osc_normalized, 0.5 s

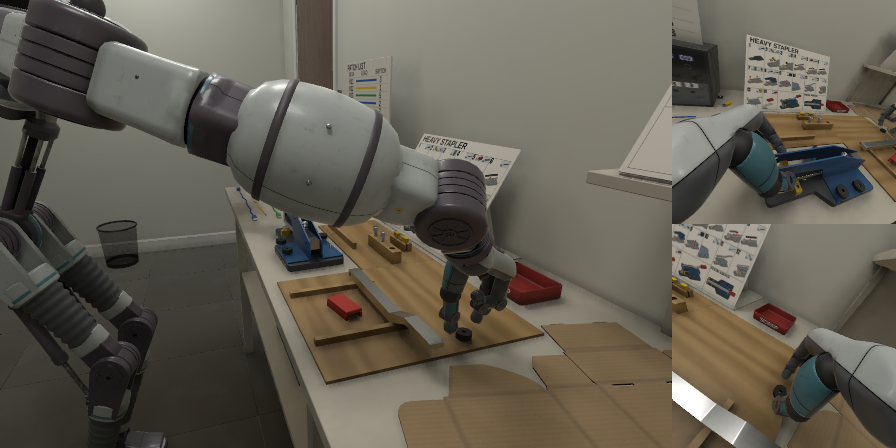R 820 -589 48, -7 19 -98, 94 34 0, 19, tips 21 31 154, 23 86 155, 8 54 93. L 560 -3 103, 11 -69 -71, -99 -16 0, 17, tips 21 -32 153, 23 -84 154, 9 -55 93. Camera 534 -1143 385, 14 95 -30, 99 -14 0

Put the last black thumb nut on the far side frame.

[0.000, -0.002, -0.050, 0.000, 0.000, 0.000, 0.67, 0.000, 0.000, 0.000, 0.000, 0.000, 0.000, 0.000, 0.000, 0.000, 0.000, 0.000, 0.000, 0.000, 0.000, 0.000, 0.71, 0.000, 0.000, 0.000, 0.000, 0.000, 0.000, 0.000, 0.000, 0.000]
